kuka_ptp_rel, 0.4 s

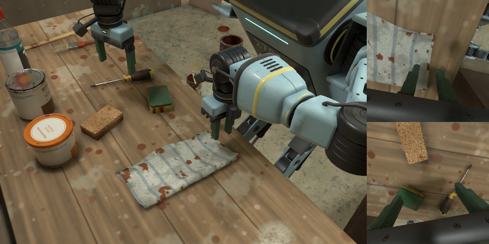R joints 142 33 -96 89 -75 95 -147, 559 -171 152, 0 -1 -100, 38 -93 1, 100. L joints 130 36 -94 126 93 -87 0, 404 120 48, 2 0 -100, -100 -1 -2, 32. Torso joints 306. Camera 824 600 672, -39 -62 -68, -85 53 0

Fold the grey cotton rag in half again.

L: PTP_REL {A1 -3.16, A2 0.40, A3 -2.37, A4 0.88, A5 -5.67, A6 1.95, A7 0.74}
